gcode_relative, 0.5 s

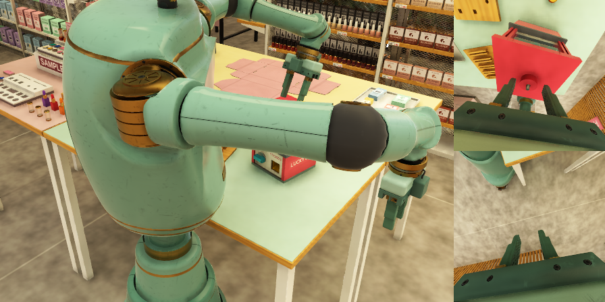R 507 -130 223, 0 0 -100, 61 80 0, 37. L 332 408 247, -27 -27 -92, 70 -72 0, 54. Base. Camera 206 -884 831, -5 85 -52, 100 6 0

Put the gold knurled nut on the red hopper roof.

T2 G91 G1 X78.9 Y52.5 Z1.3 A6.8 B-6.3 C29.5 S55.9
